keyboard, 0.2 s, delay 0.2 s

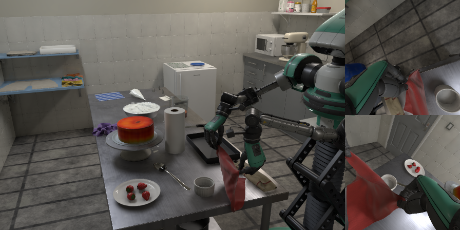R 188 590 1217, 9 99 -15, -86 0 -52, 0, tips 15 39 125, 20 52 126, 4 51 127, -13 47 122, -28 49 109. L 257 592 1013, -26 82 51, -44 -57 69, 0, tips 16 -42 125, 22 -51 126, 3 -48 125, -13 -47 121, -27 -49 109. Base. Camera 1594, 0 34 94, 100 1 0

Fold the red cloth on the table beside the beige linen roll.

R> d5 r10 s2 L> d5 r11 s2
